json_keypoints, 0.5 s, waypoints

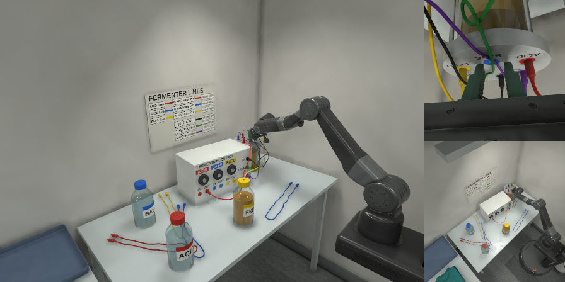R 864 -210 983, 66 -25 -71, 35 94 0, 27. Base. Camera -115 1044 1537, 70 -64 -33, -68 -73 -3
{"arm": {"points": [785.0, -180.4, 1068.6, 855.6, -232.1, 983.2, 872.0, -187.9, 983.0]}, "base": [0.0, 0.0, 0.000]}

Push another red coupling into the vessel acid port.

{"arm": {"points": [785.5, -181.6, 1057.9, 856.3, -233.3, 972.7, 872.6, -189.2, 972.5]}}
